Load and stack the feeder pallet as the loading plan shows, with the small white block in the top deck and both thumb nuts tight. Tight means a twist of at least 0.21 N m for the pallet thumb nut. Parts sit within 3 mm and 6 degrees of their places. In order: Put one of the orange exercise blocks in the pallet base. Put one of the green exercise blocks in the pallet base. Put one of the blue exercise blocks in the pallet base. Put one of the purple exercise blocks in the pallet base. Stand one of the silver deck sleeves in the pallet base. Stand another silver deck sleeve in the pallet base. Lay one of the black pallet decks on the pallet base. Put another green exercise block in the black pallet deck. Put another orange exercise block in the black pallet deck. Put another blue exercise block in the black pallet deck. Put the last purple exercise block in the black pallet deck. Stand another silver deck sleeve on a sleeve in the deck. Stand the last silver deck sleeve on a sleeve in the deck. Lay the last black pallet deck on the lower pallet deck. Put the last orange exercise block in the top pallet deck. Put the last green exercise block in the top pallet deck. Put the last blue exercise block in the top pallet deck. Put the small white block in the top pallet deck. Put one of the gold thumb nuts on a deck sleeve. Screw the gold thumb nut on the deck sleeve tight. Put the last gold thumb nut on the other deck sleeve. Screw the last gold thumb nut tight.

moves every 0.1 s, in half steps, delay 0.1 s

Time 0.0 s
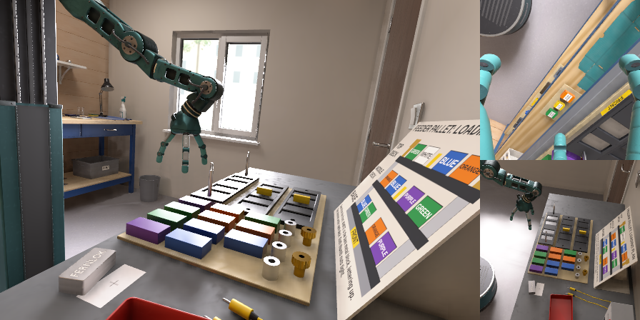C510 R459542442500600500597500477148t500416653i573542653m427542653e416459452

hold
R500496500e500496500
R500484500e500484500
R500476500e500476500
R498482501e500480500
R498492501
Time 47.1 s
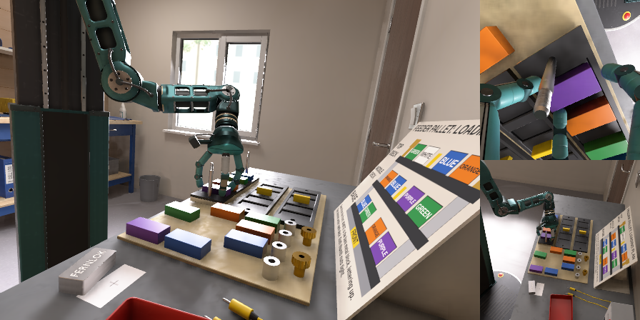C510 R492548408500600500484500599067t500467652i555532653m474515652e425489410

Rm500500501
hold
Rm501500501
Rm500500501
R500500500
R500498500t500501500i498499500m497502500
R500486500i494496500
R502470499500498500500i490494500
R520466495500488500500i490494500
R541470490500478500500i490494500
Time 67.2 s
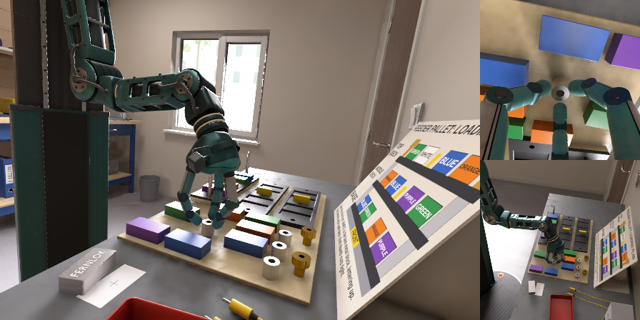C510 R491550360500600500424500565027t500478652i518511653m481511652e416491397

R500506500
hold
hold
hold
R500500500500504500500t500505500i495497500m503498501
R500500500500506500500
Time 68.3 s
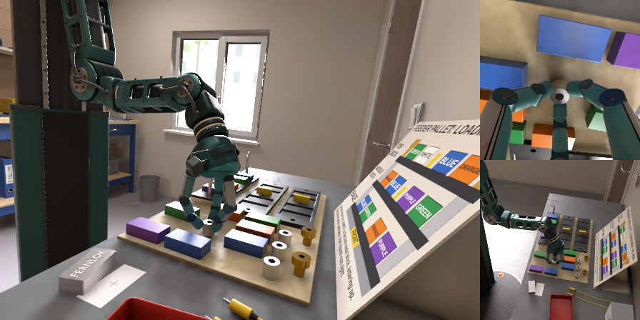C510 R491551360500600500426500567020t500482653i516509653m483510653e417491397

R500498500t500509496i489493494
R500488500
R499476504t500507497i491495496m509495496
R506468530t500506498i493496497m507496497
R514466559
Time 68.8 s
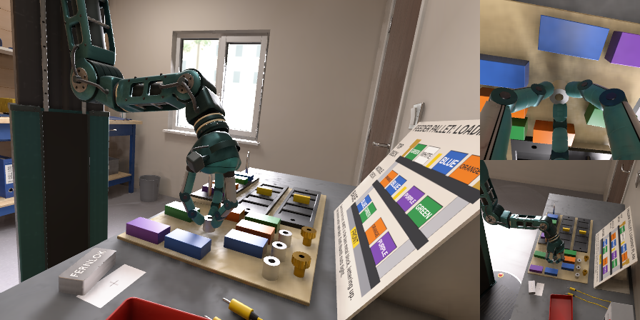C510 R491548360500600500426500567018t500482652i514508652m485509652e416491397

R521464582
R525464595t500506497
R527466601t500507497i491494496m508495496
R526468603503498501500t500508496i490494495m509494495
R524470604t500509496i489493494m511493494
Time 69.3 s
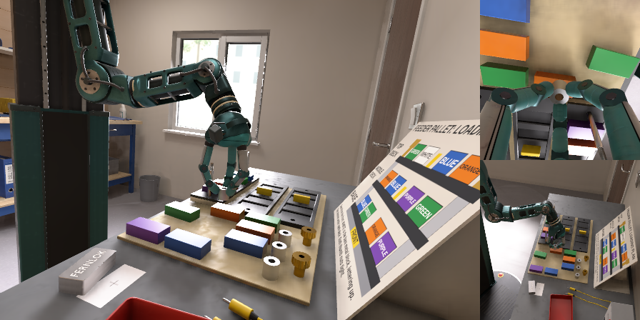C510 R496539382500600499426501567019t500482652i515508653m484509652e418491402

R524470604t500508496i490494494m509494495
R522474605t500509496i489493494m510494495
R520476605500498500500i490493494
R520476605t500507497i492494496m508494496
R518478604t500506498i493495497m507495497
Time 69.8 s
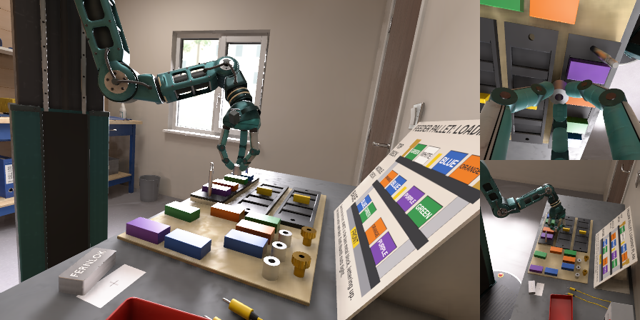C510 R502531411500600500425500566018t500483652i514508652m485509652e426489409

R517478607i493495497m507495497
R517480607t500506497i493495496
R519482606i493495496m507495496
R517482607
R516482605
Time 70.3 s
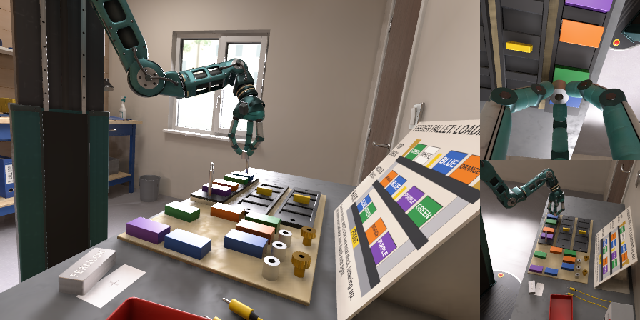C510 R507526440500600500425500566019t500482652i514508652m484509653e436483422

R517484600
R513490578
R509494556502498499500t500507497i492494496m508494496
R504498528i493495496m506495497
Ri493495496m506495497
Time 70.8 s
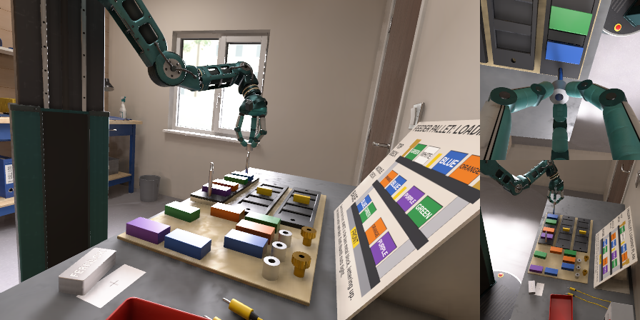C510 R510522463500600500424500566018t500482652i514508652m484509652e444474436

Ri493495496m506495497
Ri493494497m506495497
Ri493494497m506495497
Ri493494497m506495497
R500502500i493494496m506495497
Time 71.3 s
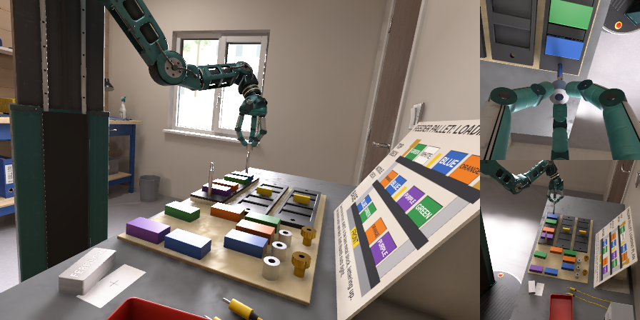C510 R510522464500600500424500565019t500482652i515508653m484509652e444473436

R498504501i493494496m506495497
R498506501i493494496m506495497
R498508501i493494496m506495497
R500508500i493494496m506495497
R500508500i493494496m506495497
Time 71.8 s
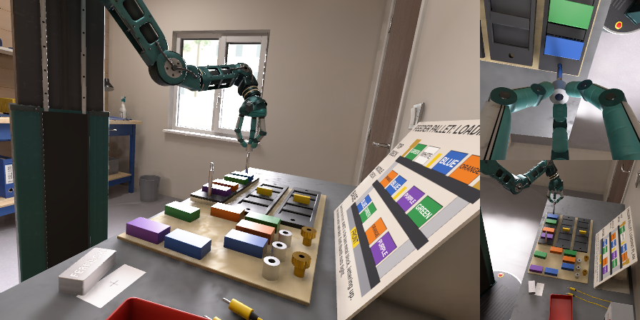C510 R510524465500600500424500565019t500482652i514508653m484509652e444473436

R500508500i493494496m506494497
R500510500i493494496m506494497
Ri493494496m506494497
R500502500i493494496m506494497
Ri493494496m506494497
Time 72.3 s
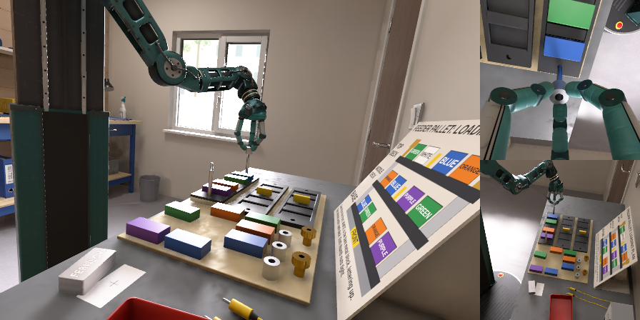C510 R510526465500600500424500565019t500482652i514508653m484509652e444473436

Ri493494496m506494497
Ri493494496m506494497
R499506498i494494496m506494497
R499516498i494494496m506494497
R499528498i494494496m506494497
R500538500i493494496m506494496
R500546500i494494496m506494496
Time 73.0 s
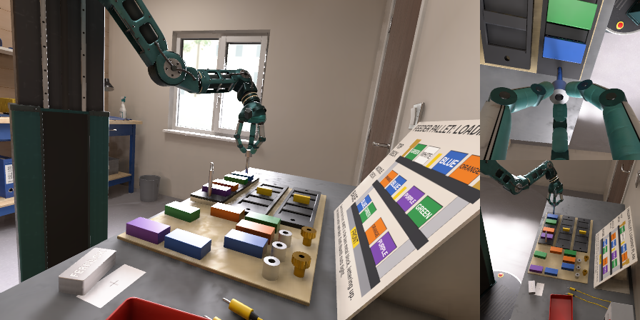C510 R510530465500600500424500565019t500482652i514508652m484509653e444474436

R500548500i494494496m506494496
R500546500i493493496m506494497
R500542500i494494496m506494497
R498534501i492493496m507494497
R498526501i494494496m506494497
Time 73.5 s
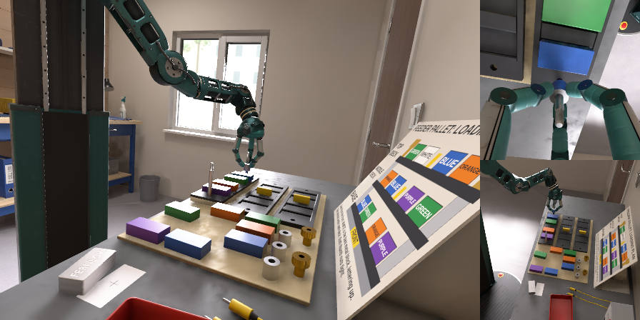C510 R510542465500600500424500565019t500482652i514508652m484509652e445473437

R500516500i493494496m506494496
Ri493494496m506494496
Ri493494496m506494496
Ri494494497m506494497
Ri494494497m505494497
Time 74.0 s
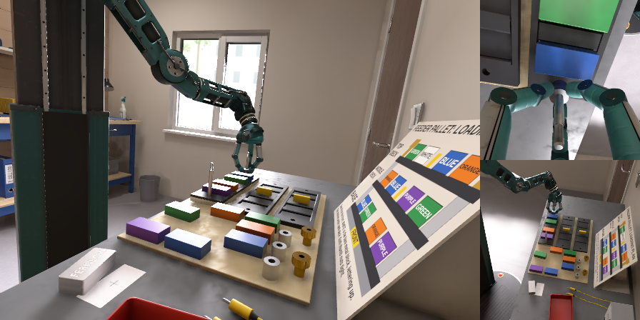C510 R510546465500600500424500565018t500482652i514508652m484509652e445472437

Rt500503499i497497499m503497499
Rt500499500i499500500m501500500
R500498500i501500500m499500500
R500496500t500498500i501501500m499501500
Ri502501499m498501499
